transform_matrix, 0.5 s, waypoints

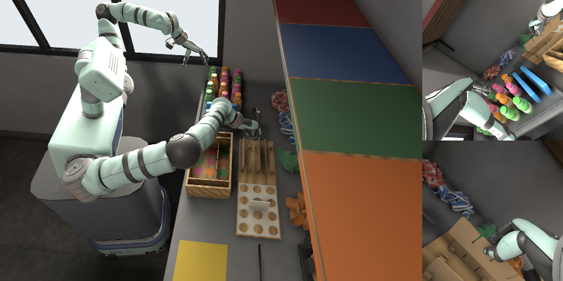R 672 16 916, 25 -4 -97, 95 -16 26, 0, tips 13 34 104, 18 43 105, 1 43 105. L 446 341 1052, 0 0 -100, -100 0 0, 81, tips 13 10 103, 18 -89 104, 3 -90 105. Base. Camera 455 -589 1645, 5 63 -77, 100 -6 1
right matrix: 0.160 0.954 0.253 0.672 0.987 -0.156 -0.039 0.016 0.002 0.256 -0.967 0.916; gripper: 0.000; thumb: 0.013 0.034 0.104; index: 0.018 0.043 0.105; middle: 0.001 0.043 0.105
left matrix: 0.001 -1.000 -0.002 0.446 -1.000 -0.001 -0.002 0.341 0.002 0.002 -1.000 1.052; gripper: 0.081; thumb: 0.013 0.010 0.103; index: 0.018 -0.089 0.104; middle: 0.003 -0.090 0.105
base: 0.000 0.000 0.000

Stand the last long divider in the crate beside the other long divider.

right matrix: 0.168 0.963 0.210 0.601 0.986 -0.164 -0.038 0.006 -0.002 0.213 -0.977 0.933; thumb: 0.017 0.060 0.089; index: 0.016 0.023 0.095; middle: 0.004 0.036 0.099
left matrix: 0.001 -1.000 -0.001 0.446 -1.000 -0.001 -0.001 0.341 0.001 0.001 -1.000 1.052
